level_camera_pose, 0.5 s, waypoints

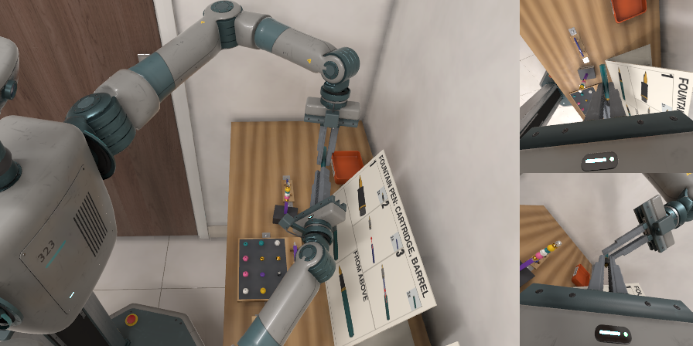R 166 752 686, 16 0 99, 61 -78 -10, 9. L 175 746 734, -3 98 -18, 99 0 -17, 11. Base. Camera 978, 1 74 68, 100 -1 0
R542688422516500599561422490009 L544686434497598482599500483011 B500500500

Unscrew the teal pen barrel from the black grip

R542688422517499599445417509000 L544686434497598482599500483000 B500500499
